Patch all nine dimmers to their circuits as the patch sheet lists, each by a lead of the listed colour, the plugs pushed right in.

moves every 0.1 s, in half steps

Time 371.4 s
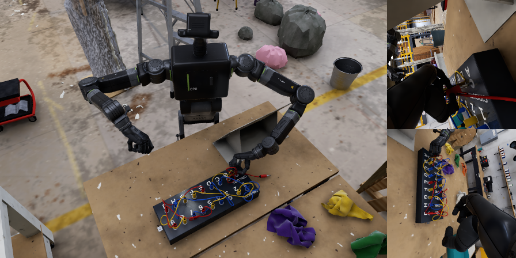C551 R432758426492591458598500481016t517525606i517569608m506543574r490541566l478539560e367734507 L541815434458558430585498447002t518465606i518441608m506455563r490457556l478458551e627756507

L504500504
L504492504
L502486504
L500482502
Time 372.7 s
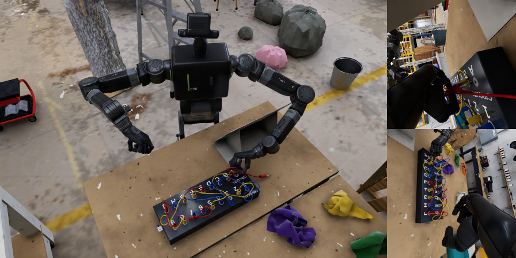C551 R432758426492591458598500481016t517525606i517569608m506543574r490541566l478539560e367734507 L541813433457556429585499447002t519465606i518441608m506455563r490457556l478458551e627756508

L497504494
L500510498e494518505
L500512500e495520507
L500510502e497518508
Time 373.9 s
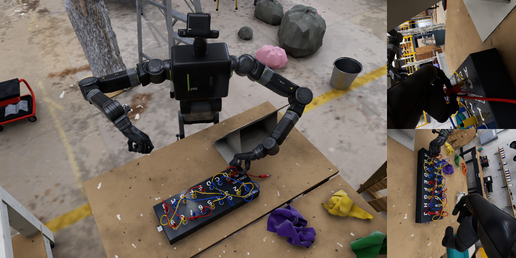C551 R432758426492591458598500481016t517525606i517569608m506543574r490541566l478539560e367734507 L541816434456555429585499447002t518465606i518441608m506455563r490457556l478458551e627761510

L505510508510500495500
L509520513517500490500
L509532511521500488500
L507542507521500488500
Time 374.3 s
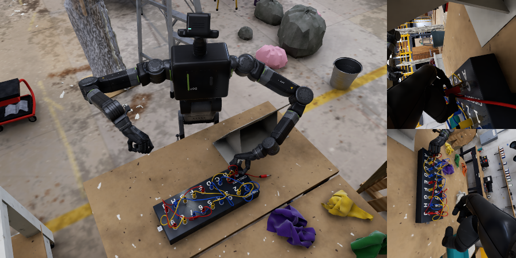C551 R432758427492590458598500481016t517525606i517569608m506543574r490541566l478539560e367734507 L542818435459562433585499447002t516466606i518441608m506455563r490457556l478458551e627759508

L504548504515500490500
L504550502
L502538502
hold
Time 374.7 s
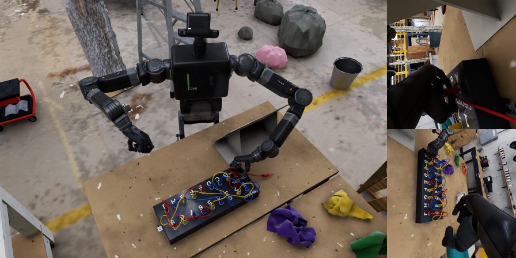C551 R432758427492590458598500481016t517525606i517569608m506543574r490541566l478539560e367734507 L543823436461567437585500447003t515466605i518441608m506455563r490457555l478458551e625760506

hold
hold
hold
L500524500
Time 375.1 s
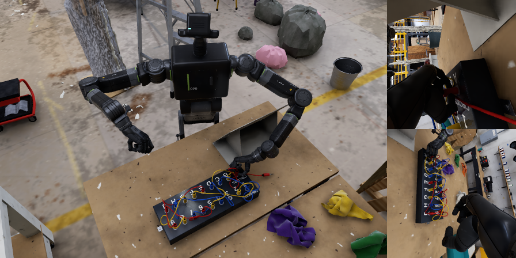C551 R432758427492590458598500481016t517525606i517569608m506543574r490541566l478539560e367734507 L543824436461567437585500447003t515466605i518441608m506455563r490457555l478458551e625760506

L500530500
L502528500
L502528502
hold
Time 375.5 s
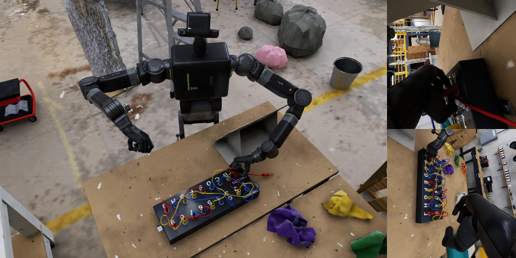C551 R432758427492590458598500481016t517525606i517569608m506543574r490541566l478539560e367734507 L543825436461567437585500447003t515465605i518441607m506455563r489457555l478458551e625761506

hold
L502530502
L502532502
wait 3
L502536502
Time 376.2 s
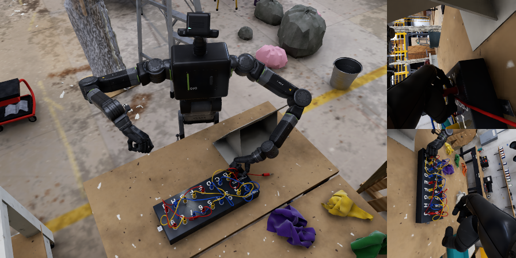C551 R432758427492590458598500481016t517525606i517569608m506543574r490541566l478539560e367734507 L543825436461567437585500447003t515465604i518441607m506454562r489457555l478458551e625761506

L502538502
hold
L502500496500500500500
hold
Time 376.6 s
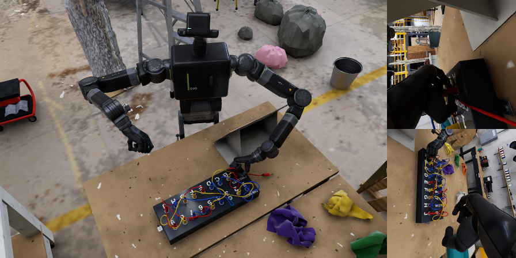C551 R432758427492590458598500481016t517525606i517569608m506543574r490541566l478539560e367734507 L543824436461567437585500447003t516465605i518441608m506455563r489457555l478458551e625761506

hold
hold
hold
Lt504485493i504516491r500500501
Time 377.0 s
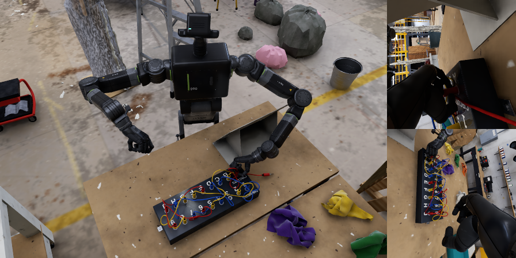C551 R432758427492590458598500481016t517525606i517569608m506543574r490541566l478539560e367734507 L543824436461567437585500447002t516465605i518441608m506455563r490457555l478458551e625761507

Lt503493497i502507495m500500502r500500503l500501501
L502502496t502504501i500495499m500500507r500502509l500501504
L502496496t501509502i499490500m500502510r500502506l501502505
L501470494t501509502i498490500m500501510r500501505
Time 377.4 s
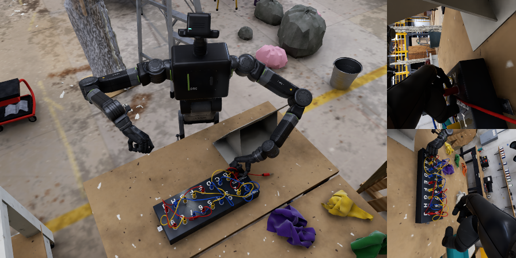C551 R432758427492590458598500481016t517525606i517569608m506543574r490541566l478539560e367734507 L544824436461567437585500447011t517471606i518434607m506456569r490460561l478460555e625761507

L501440486502500500500t500507502i498492501m500501508r500500504l500500502
L508420465506504495500t500503500i499497500m500500505r500500505l500500502e503458476
L519420450511508493500t500501499i500501500m500500504r500500504e494458458
L524428439519514488500l500500502e480462442
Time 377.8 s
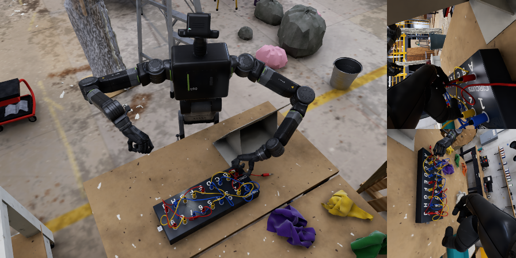C551 R432758426492590458598500481016t517525606i517569608m506543574r490541566l478539560e367734507 L546810429461571442583500444017t517476606i517429608m506457577r490460566l478460558e626754503

L526440441524520483500m500499500e464468427
L528446443526522479500i500502500m500500498r500500499l501500501e453464416
L534446444526522477500m500500498r500500499
L542448455526522475500i500502499m500500498l501501500
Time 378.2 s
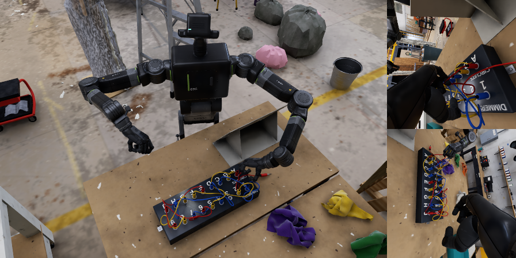C551 R432758426492591458598500481016t517525606i517569608m506543574r490541566l478539560e367734507 L552801419464585462573500432019t517476606i517426610m506456575r490460566l479460559e618748488

L551448470524522475500i500504498m500500499l500501501
L558454498522522476500i500508496
L561466526522520476500i500513494
L563476544522520476500i500517493
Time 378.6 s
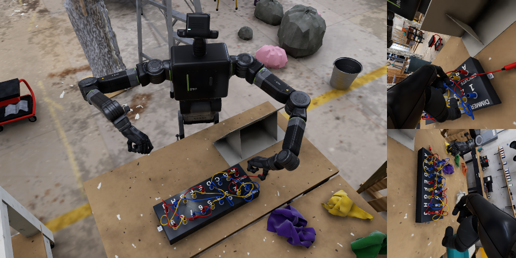C551 R432758426492591458598500481016t517525606i517569608m506543574r490541566l478539560e367734507 L563796421476595479562498421017t517476606i517431607m506456574r490460566l478461560e612742481

L559496560525522473500i500506498
L551510563523522471500i500499501e504482502
L547510561521524472500i499497502
L547516559517524470500i499497501
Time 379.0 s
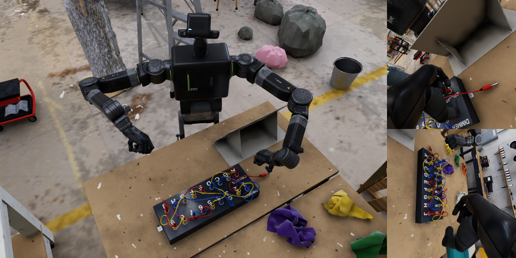C551 R432758426492591458598500481016t517525606i517569608m506543574r490541566l478539560e367734507 L574798434493600496548500412016t517475606i517432607m506456574r490460566l478461560e613738482

L542528556517524468500
L535546545515522468500i500499500
L523560532515522468500
L514570521513522468500
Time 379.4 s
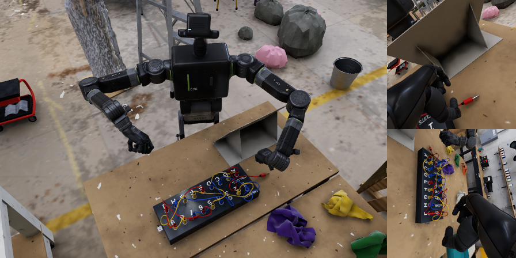C551 R432758426492591458598500481016t517525606i517569608m506543574r490541566l478539560e367734507 L581808442516599506534500406017t517475606i517431607m506456574r490460566l478461560e612740480

L507574511511522467500e454526467
L503578508509524467500e446530463
L500582504507522469500e442538468
L500590504504514481500e449548477
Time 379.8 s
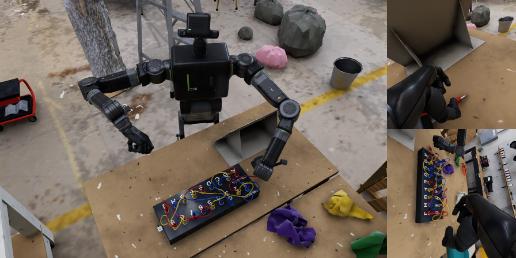C551 R432758426492591458598500481016t517525606i517569608m506543574r490541566l478539560e367734507 L582824443537592508519500402017t517476606i517431607m506456574r490460566l478461560e601747474

L502590502e458550486
L502560504
L502522502498500500500
hold
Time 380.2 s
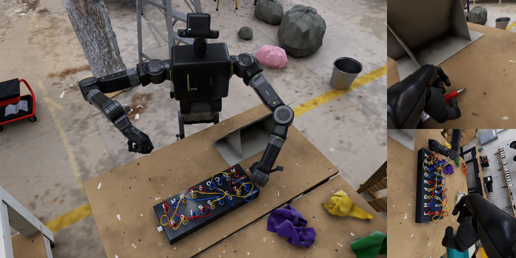C551 R432758426492591458598500481016t517525606i517569608m506543574r490541566l478539560e367734507 L583835443539592507518500402017t517476606i517431607m506456574r490460566l478461560e596754472

L500498502
hold
L496508500498496504500
L486524499497490512500
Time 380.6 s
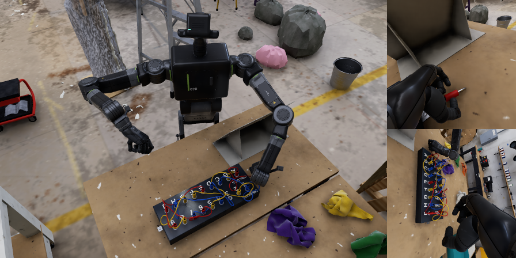C551 R432758426492591458598500481016t517525606i517569608m506543574r490541566l478539560e367734507 L582836443537593507520500402017t517476606i517431607m506456574r490460566l478461560e596754472

L484536502496488517500
L490536501497492510500
L498526502499496506500
L500514502
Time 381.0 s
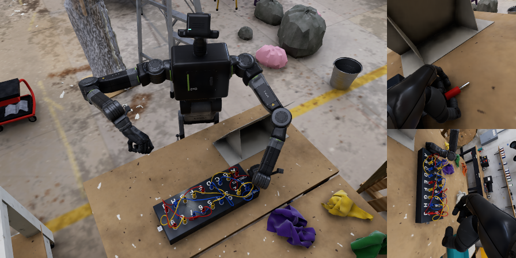C551 R432758426492591458598500481016t517525606i517569608m506543574r490541566l478539560e367734507 L579843443530595508525500403017t517476606i517431607m506456574r490460566l478461560e594758473

L502502502
hold
hold
L502498498
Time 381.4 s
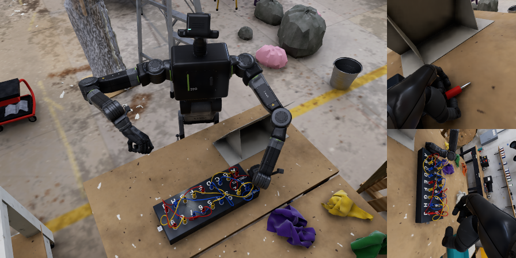C551 R432758426492591458598500481016t517525606i517569608m506543574r490541566l478539560e367734507 L579843443530595508525500403017t517475606i517431607m506456574r490460566l478461560e594759473

L501498494
hold
hold
hold
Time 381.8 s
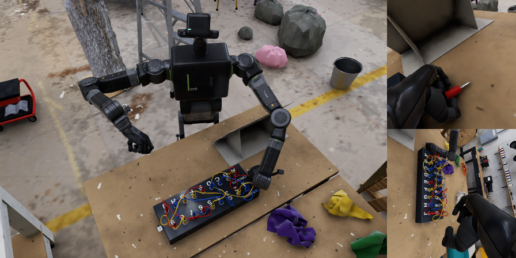C551 R432758426492591458598500481016t517525606i517569608m506543574r490541566l478539560e367734507 L579843442530595508525500403017t517475606i517431607m506456574r490460566l478461560e593759473

Lt500498500i500502500
Lt500495500i500505500
hold
Lt500499500i500505500
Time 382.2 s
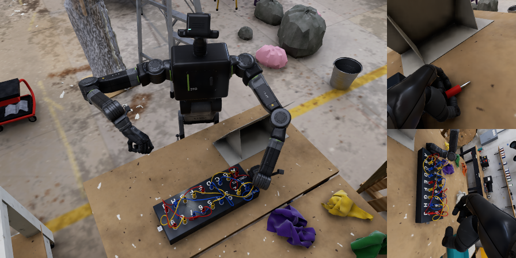C551 R432758426492591458598500481016t517525606i517569608m506543574r490541566l478539560e367734507 L579843442530595508525500403011t517472606i517435608m506456574r490460566l479461560e594759473

Lt500503500i501505500
Lt500503500i501505500
Li501505500
Li500505500
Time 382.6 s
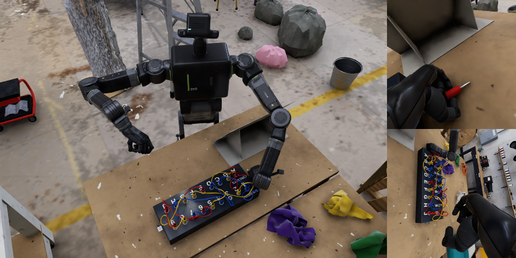C551 R432758426492591458598500481016t517525606i517569608m506543574r490541566l478539560e367734507 L579843442530595508525500403011t517475606i519441608m506456574r490460566l479461560e593759473

Li500505500
Li500505500
Li501505500
Li501505500
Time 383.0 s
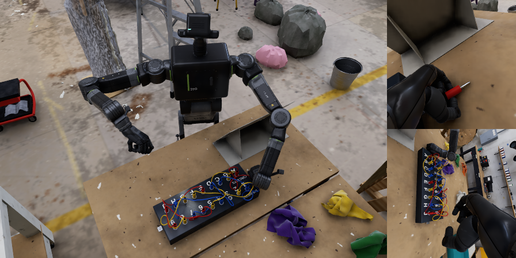C551 R432758426492591458598500481016t517525606i517569608m506543574r490541566l478539560e367734507 L579843442530595508525500403008t517475607i519447608m506456574r490460566l479461560e593759473

Li501505499
Li501505499
Lt500494498i500504497m500500499r500500499l500500499
Lt501489497i501507495m500500497r500500497l501500497
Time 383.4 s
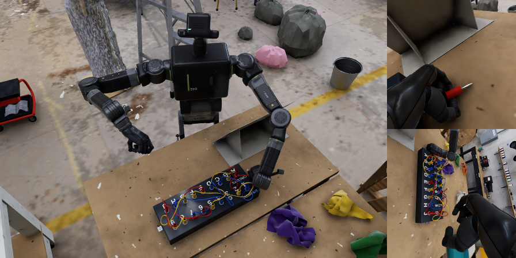C551 R432758426492591458598500481016t517525606i517569608m506543574r490541566l478539560e367734507 L579843442530595508525500403003t517472606i520452606m506456574r490460565l478461559e593759473

Lt501487496i502509494
Lt501489497i502508495m500500497r500500497l501499497
Lt501491497i501507496m500500497r500500497
Lt501491496i502508494m500500497l500500498
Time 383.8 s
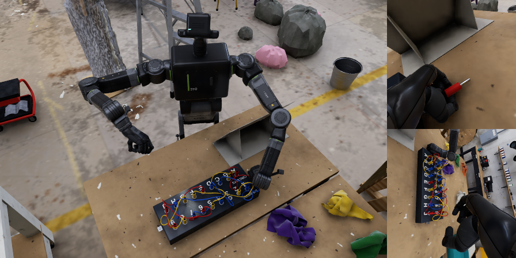C551 R432758426492591458598500481016t517525606i517569608m506543574r490541566l478539560e367734507 L579843442530595508525500403000t518465605i520454606m506456569r490460562l479460556e593759473

Lt501491495m500500497r500500497l500500498
Lt501490495i502509493m500500497l500500498
Lt501492496i502506494m500500499
Lt500499499i499495499m500500502r500500502l500500502
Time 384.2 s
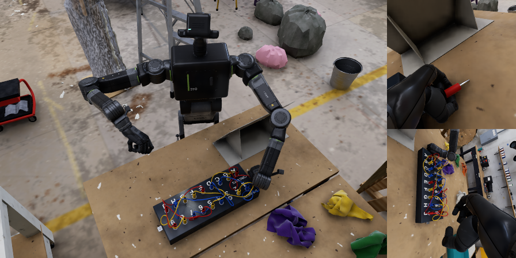C551 R432758426492591458598500481016t517525606i517569608m506543574r490541566l478539560e367734507 L579843442530595508525500403000t518464605i520454606m507456567r490460559l479460554e593759473

Lt500508501i498485502r500500504l500501504
Lt500510502i498482501m500502505l500501503
Lt500509502i498484501l500500502
Lt500507502i499490500m500501503r500500502l500500503
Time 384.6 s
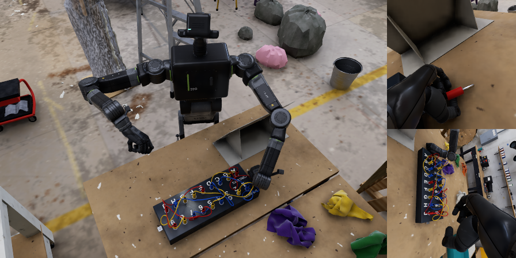C551 R432758426492591458598500481016t517525606i517569608m506543574r490541566l478539560e367734507 L579843442530595508525500403012t517474607i518434607m507458572r490460563l478461557e593759473

Lt499503500i499495501m500498503r500500502
Lr500500502l501500503
Ll501500503
hold
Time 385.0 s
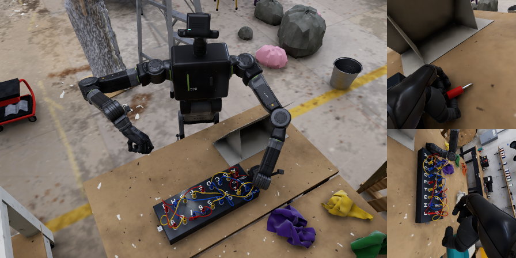C551 R432758426492591458598500481016t517525606i517569608m506543574r490541566l478539560e367734507 L579843442530595508525500403017t517476607i517431608m507456575r490460566l479461561e594759473

Lt500499500
hold
Ll500500499
L502498500500498500500
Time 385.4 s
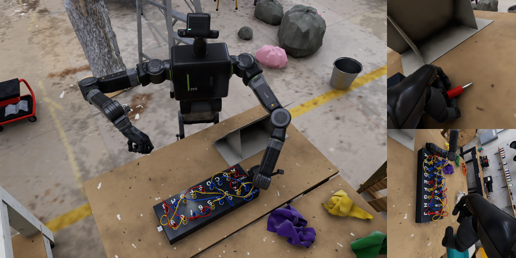C551 R432758426492591458598500481016t517525606i517569608m506543574r490541566l478539560e367734507 L579843442530595508525500403017t517475607i517431608m507456575r490460566l479461561e594759473

L504494498500494500500t501499499
L503492494500488500500
L505488491500484500500l501501499
L505490491500484500500
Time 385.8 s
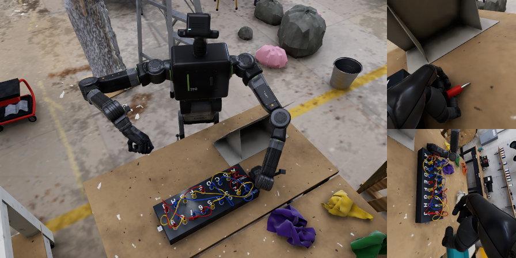C551 R432758426492591458598500481016t517525606i517569608m506543574r490541566l478539560e367734507 L580841441529595511533500406016t518475606i517431608m507456575r490460566l479461560e593759472

L503492494500490500500t499501501
Ll500500499
hold
hold
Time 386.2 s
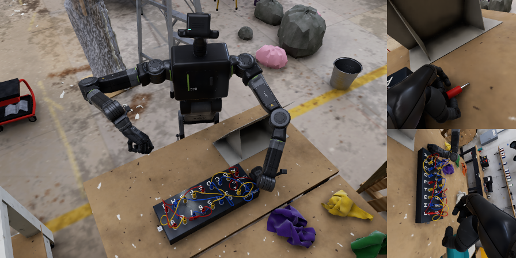C551 R432758426492591458598500481016t517525606i517569608m506543574r490541566l478539560e367734507 L580841440529595511536500407017t517475607i517431608m507456575r490460566l479461559e593759472

hold
hold
Lt501495500i501505500
hold
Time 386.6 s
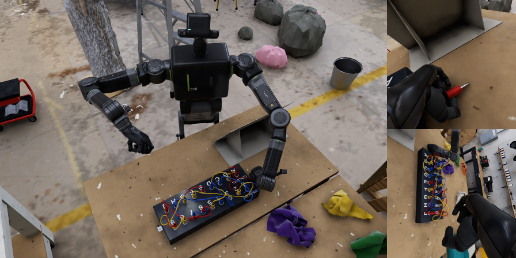C551 R432758426492591458598500481016t517525606i517569608m506543574r490541566l478539560e367734507 L580841440529595511536500407013t517473607i518433608m507456575r490460566l479461559e593759472

Li501505500
Li500505500
Lt499503499i500505500
Li500505500
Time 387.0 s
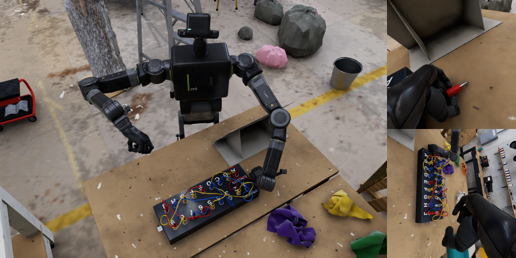C551 R432758426492591458598500481016t517525606i517569608m506543574r490541566l478539560e367734507 L580841440529595511536500407010t517473606i518440608m507456575r490460566l479461559e593759472

Lt500503500i501505500
Lt500501500i500505500
Li500505500
Li501505500
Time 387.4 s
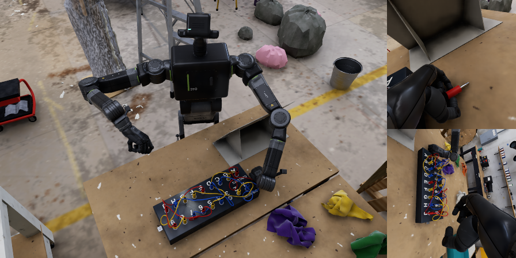C551 R432758426492591458598500481016t517525606i517569608m506543574r490541566l478539560e367734507 L580841440529595511536500407009t517475606i519445609m507456575r490460566l479461559e593759472

Lt500499500i500501499
Lt501492498i502506496m500500498r500500499l500499499
Lt501486495i502511492m500500497r500500497l500500498
Lt502483493i503515490m500500497l501500497
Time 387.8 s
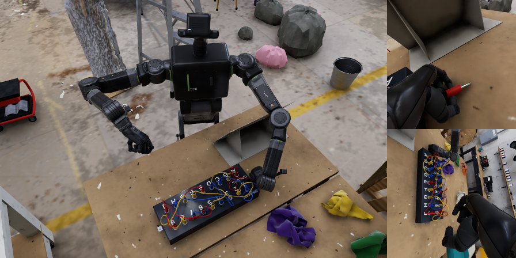C551 R432758426492591458598500481016t517525606i517569608m506543574r490541566l478539560e367734507 L580841440529595511536500407000t518466604i521452604m507456572r490460564l479461558e593759472

Lt502485493i502516490m500500497r500500497l501500497
Lt502488495i502511494m500500497r500500497
Lt502487495i503512493m500500497r500500497l500500498
Lt502486493i503513491m500500497r500500497l500500498
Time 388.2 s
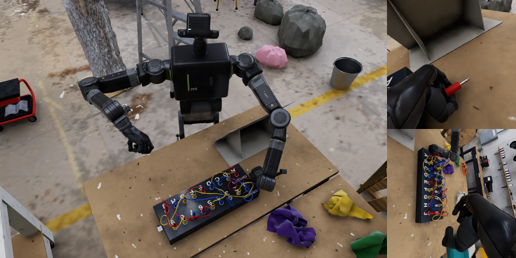C551 R432758426492591458598500481016t517525606i517569608m506543574r490541566l478539560e367734507 L580841440529595511536500407000t518463605i520453606m507456569r490460560l479461555e593759472

Lt502485492i503514490m500500497r500500497l500500498
Lt502484491i503514489m500500497l500499498
Li503514488m500500497r500499498l500499498
Lt502483490m500500497
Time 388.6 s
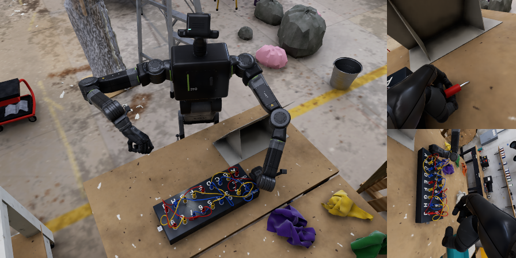C551 R432758426492591458598500481016t517525606i517569608m506543574r490541566l478539560e367734507 L580841440529595511536500407000t518463606i520453607m507456565r491460558l479460552e593759472

Lm500499498l500499499
Lm500499498r499499499
Ll500499499
hold
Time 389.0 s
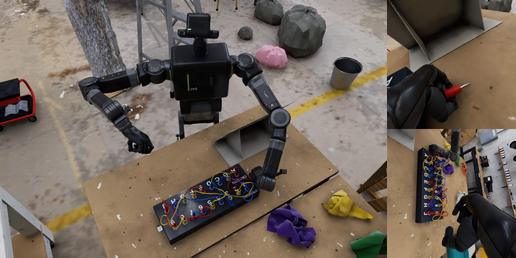C551 R432758426492591458598500481016t517525606i517569608m506543574r490541566l478539560e367734507 L580841440529595511536500407000t518463606i520453607m507455563r490459557l478459551e593759472

Lt502489494i502507493m500500502r500500501l500500501
Lt500498499i499494499m500502507r500501504l500501503
Lt500506502i498485501m499501510r500501508l501502507
Lt500508502i498485502r500501505
